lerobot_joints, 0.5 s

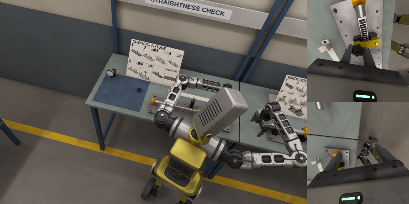R joints 129 64 -108 113 -68 100 -79, 370 -282 200, 0 0 -100, -80 -60 0, 100. L joints 98 9 -91 82 -82 92 154, 444 -21 109, -1 0 -100, -99 16 1, 32. Torso joints 371. Base. Camera -634 -30 1348, 56 26 -79, 52 -85 8
{"right_j1.pos": 129.2, "right_j2.pos": 63.9, "right_j3.pos": -108.1, "right_j4.pos": 113.0, "right_j5.pos": -67.6, "right_j6.pos": 99.7, "right_j7.pos": -78.6, "right_grip.pos": 91, "left_j1.pos": 98.2, "left_j2.pos": 8.9, "left_j3.pos": -90.8, "left_j4.pos": 82.1, "left_j5.pos": -81.8, "left_j6.pos": 91.8, "left_j7.pos": 154.0, "left_grip.pos": 29, "t1.pos": 370.8, "forward.pos": 0.0, "left.pos": 0.0, "turn_left.pos": 0.0}

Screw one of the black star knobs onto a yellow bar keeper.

{"right_j1.pos": 129.2, "right_j2.pos": 63.8, "right_j3.pos": -108.1, "right_j4.pos": 112.9, "right_j5.pos": -67.6, "right_j6.pos": 99.6, "right_j7.pos": -78.6, "right_grip.pos": 91, "left_j1.pos": 97.5, "left_j2.pos": 8.8, "left_j3.pos": -90.1, "left_j4.pos": 82.0, "left_j5.pos": -82.7, "left_j6.pos": 92.4, "left_j7.pos": 132.6, "left_grip.pos": 20, "t1.pos": 370.7, "forward.pos": 0.0, "left.pos": 0.0, "turn_left.pos": 0.0}
